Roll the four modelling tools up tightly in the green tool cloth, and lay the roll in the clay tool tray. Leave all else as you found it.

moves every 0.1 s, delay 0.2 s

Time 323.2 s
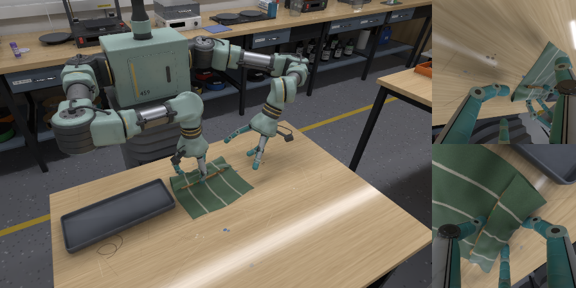C537 R479648413503600496446505584064t500458647i533522646m468521646e416584382 L524645431460588476507476403111t500596640i498502639m421454643e573600511

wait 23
Rt500508499i498496500m502496499
R498500501501500501500t500507499i499496500m501496499
R498499500503500502500t500506499i500497500m500497499
R499499500504500502500m500497500
R499498500504500502500t500505499i501498500m499497500
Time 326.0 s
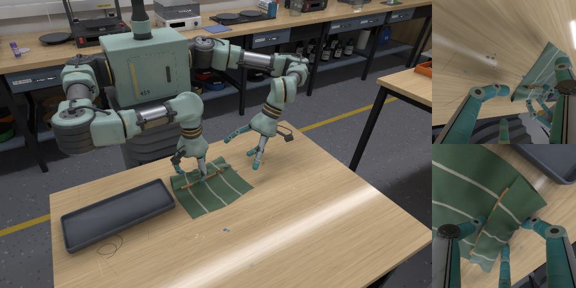C537 R479648413502600498446503584063t500458647i533522646m469521646e416584382 L524645431460588476507476403111t500596640i498502639m421454643e573600511

R499497500504500503500m499498500
R499497500505500503500
R499497500506500503500i501498500
R499497500506500503500t500505500
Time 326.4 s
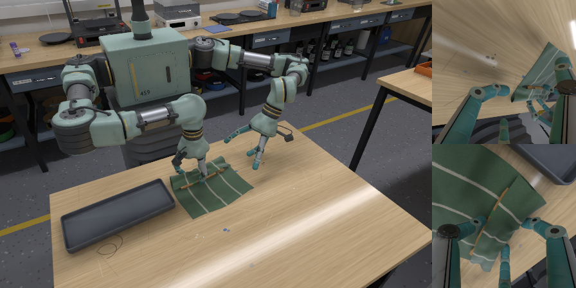C537 R479648412498600503446497584064t500458647i533522646m468521646e416584382 L524645431460588476507476403111t500596640i498502639m421454643e573600511

R499496500506500504500i501498500
R499496500505500504500m499498500
R500497500505500504500
R500497500505500503500t500504499
